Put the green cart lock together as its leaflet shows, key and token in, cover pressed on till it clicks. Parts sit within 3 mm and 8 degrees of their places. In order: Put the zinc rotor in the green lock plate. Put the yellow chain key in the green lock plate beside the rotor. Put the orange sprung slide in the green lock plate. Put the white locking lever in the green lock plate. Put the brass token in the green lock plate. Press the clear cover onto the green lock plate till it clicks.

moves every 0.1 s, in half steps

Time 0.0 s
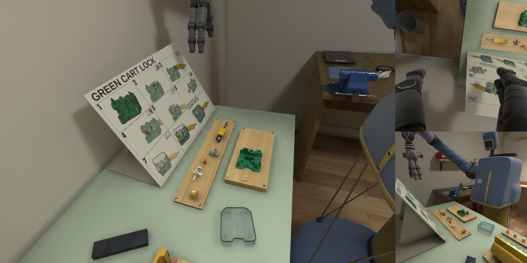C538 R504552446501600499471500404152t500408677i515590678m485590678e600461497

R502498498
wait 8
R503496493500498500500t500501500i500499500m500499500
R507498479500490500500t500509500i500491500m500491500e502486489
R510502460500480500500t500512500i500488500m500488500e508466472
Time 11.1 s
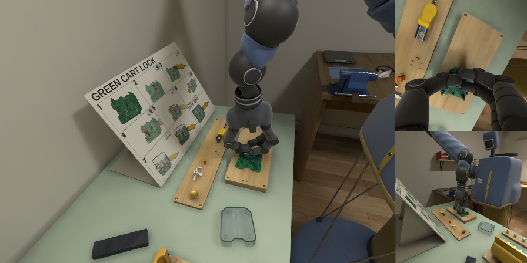C538 R533608361512599511599487500000t500490658i515505658m485510661e553462438

hold
R501502496
hold
R502500498
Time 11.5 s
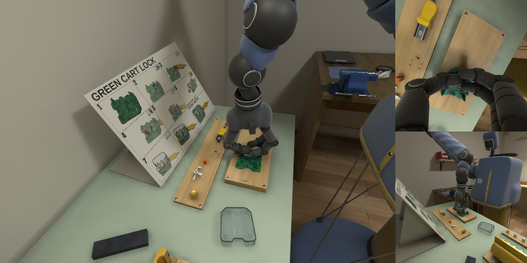C538 R533609361512599511599487500000t500490658i515505658m485510661e553463438

hold
Rt500504498m500492495
hold
hold
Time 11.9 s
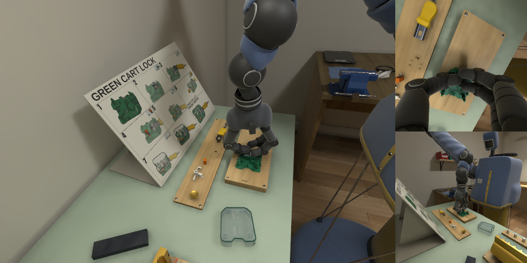C538 R533609361512599511599487500000t500490659i515505658m485510661e553463438

Rt500502499m500496498
Rt500500499m500500501
Rt500498500i500502500m500502500
Rt500497500i500503500m500503500
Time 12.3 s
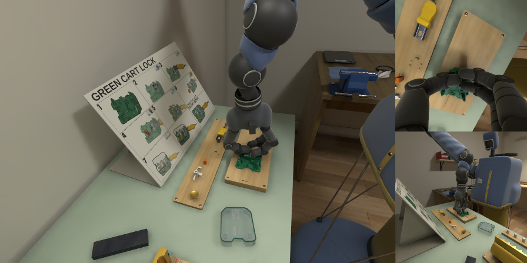C538 R533609361512599511599487500000t500489658i515505658m485510661e553463438

Rm500504500
Ri500505501m500502500
Ri500505501m500500499
Ri500504501
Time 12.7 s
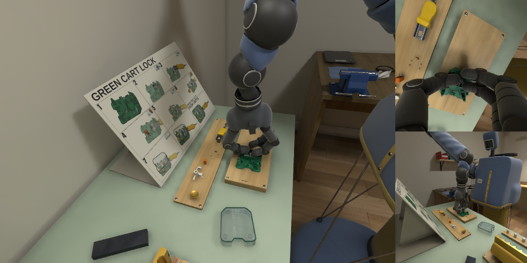C538 R533609361512599511599487500002t500487659i515510659m485513661e553463438

R502494498i500502501
R502484498i500501501
R498474502
R495468507498502500500
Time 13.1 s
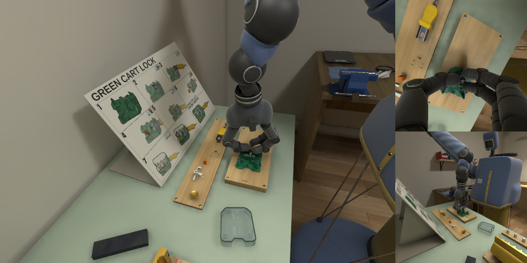C538 R533607361513599511599487500003t500487658i515512660m485513660e554461439

R487472522492508503500
R478484542485516506500
R471494559479522509500e546516614
R464500568476524512500e558520624
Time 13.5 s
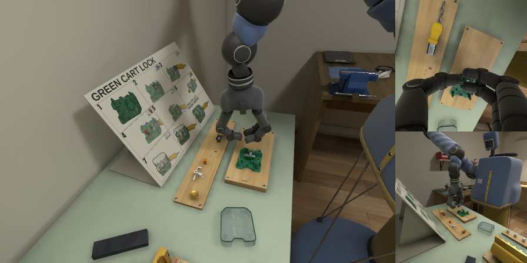C538 R528603370509600500599491490003t500487658i515512660m485513660e562462457

R464498566474526514500e562536634
R466502566474526514500e562550634
R466506564478524514500
R472508551482520513500
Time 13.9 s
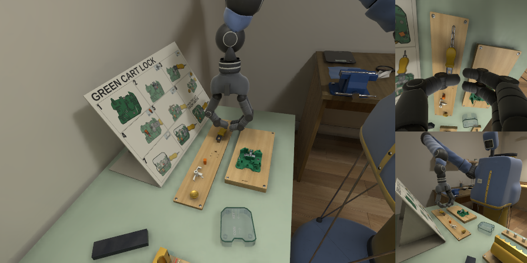C538 R519604385497598480596497472003t500487658i515512660m485513660e575471485

R479510536488516512500
R488508524493508507500
R494506513
R497504505
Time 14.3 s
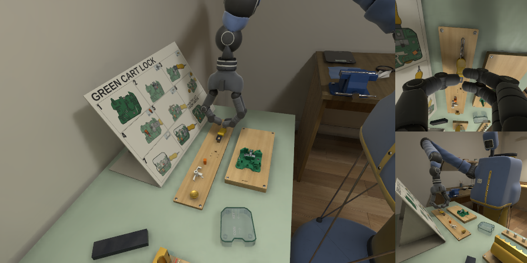C538 R515606391491596474594500466003t500487658i515512660m485513660e580477495

hold
hold
hold
hold
R502502498t500491500i500509500m500508500
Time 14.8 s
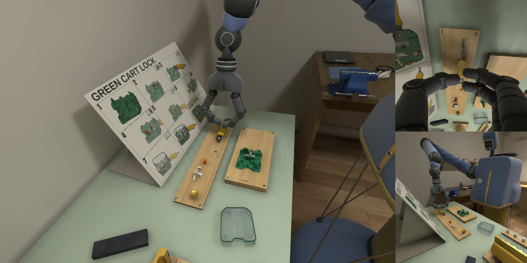C538 R515607391491596474594500466003t500486658i515512660m485513660e580478495

R501510496502502500500t500487501i500513500m500512500
R501516496
R501520496t500494500
R502520498
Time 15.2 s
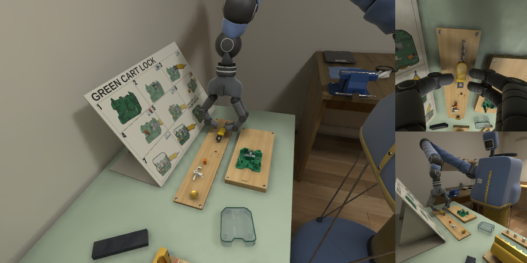C538 R515611391491596475594500465027t500474659i515524660m485524660e578479495

R502518498e492510499
R502514498
R502508498502502502500
hold
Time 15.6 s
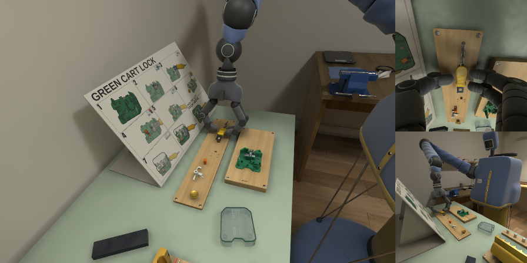C538 R515614391490596475593500464028t500474659i515525660m485525660e576481494

R502500498500500500500
hold
hold
hold
Rt500506500i500495500m500495500
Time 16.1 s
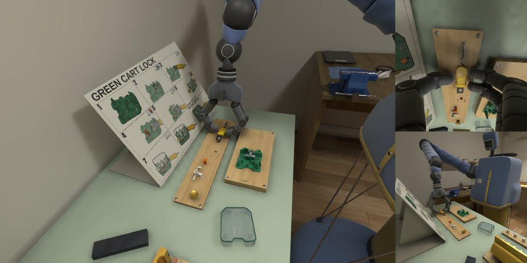C538 R515614391490596475593500464028t500474659i515525660m485525660e576481494

hold
Rt500506500i500495500m500495500
Ri500495500m500495500
Rt500502500i500495500m500495500
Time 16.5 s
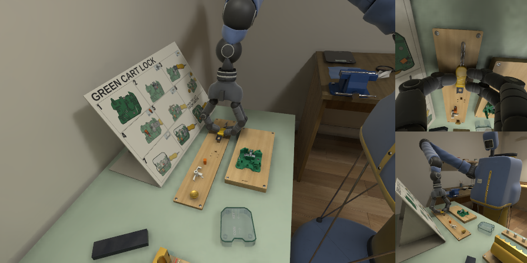C538 R515614391490596475593500464017t500480659i515520660m485519660e576481494

Rt500498500i500495500m500495500
R502494498t500500498i500499499m500499499
R500490498t500503497i500499498m500498498
R500486498t500506496i500498498m500498498
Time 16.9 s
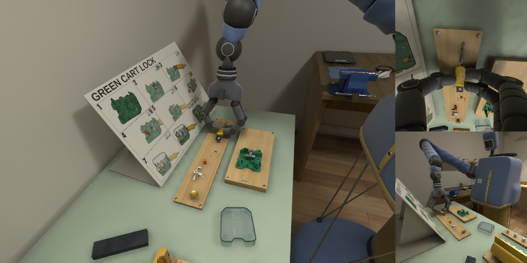C538 R515613391490596475593500464013t500481657i515517659m485516659e576480494

R502482498t500506497i500496498m500496498
R502484498t500504499i500496499m500496499
hold
Rt500501503i500498502m500497502
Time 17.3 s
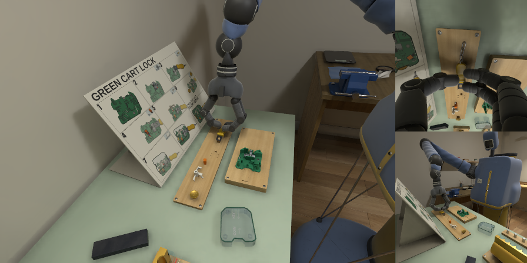C538 R515611391490596475593500464005t500485656i515513658m485513658e577479494

Rt500501503i500498502
Rt500502503i500497502m500497502
Rt500504501i500496501m500495501
R507490493t500505500i500495500m500495500
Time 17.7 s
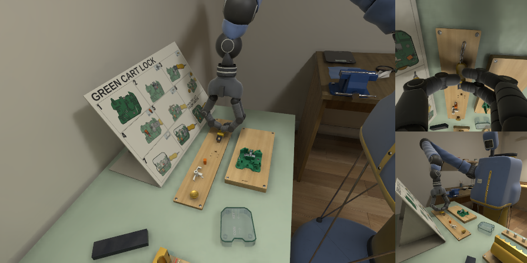C538 R515611391490596475593500464000t500488659i515510660m485509661e577479494

R514478488t500505500
R533474479500498500500t500502499i500498499m500498499
R555478465t500504498i500496498m500496498e512484498
R568488459500498500500t500505496i500495497m500495497e507484495
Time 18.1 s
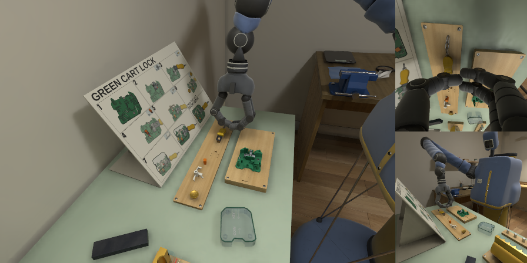C538 R524606385490596475594500465000t500492658i515506659m485506660e580476494

R570498459t500505497e503490495
R561502460498496500500t500503498i500497499m500497498e496496490
R548504460
R532506461
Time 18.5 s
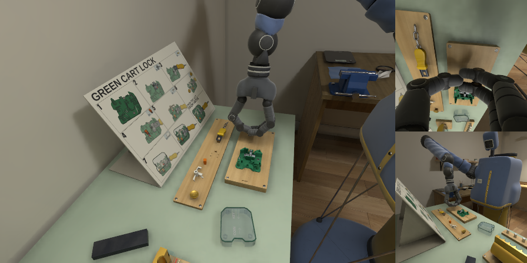C538 R537607377490596474594501467000t500493657i515505659m485505659e578473490

R516508461m500498499
R505506469
R501506478
R500502488
